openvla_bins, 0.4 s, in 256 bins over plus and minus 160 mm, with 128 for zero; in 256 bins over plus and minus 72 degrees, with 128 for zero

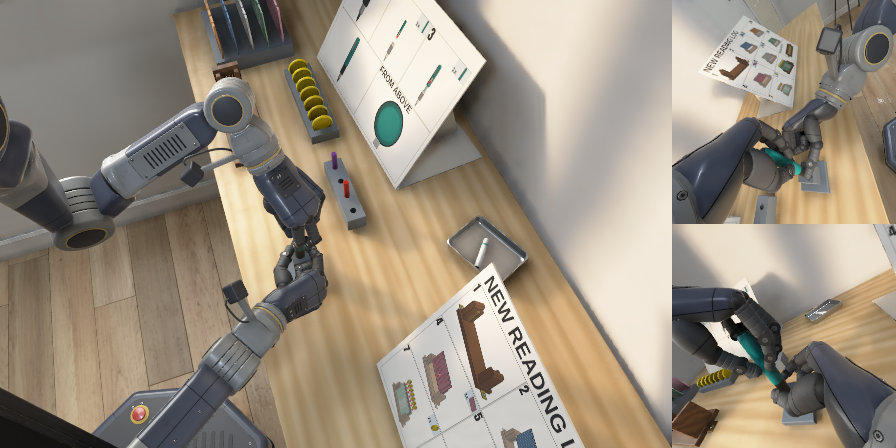R -62 46 945, -11 -60 79, 99 -15 2, 5, tips 18 33 124, 16 62 126, 6 45 62, -10 43 56, -22 42 51. L -66 20 896, 7 53 84, -69 -58 43, 8, tips 16 -35 124, 23 -56 124, 6 -62 126, -10 -43 56, -22 -42 51. Base. Camera 1666, -6 -54 -84

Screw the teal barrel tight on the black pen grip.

128 128 128 128 128 128 78 126 115 129 128 144 128 128 127 133 128 126 133 128 126 132 128 128 128 128 128 128 0 129 131 129 128 128 129 128 127 129 128 128 128 128 128 128 128 128 128
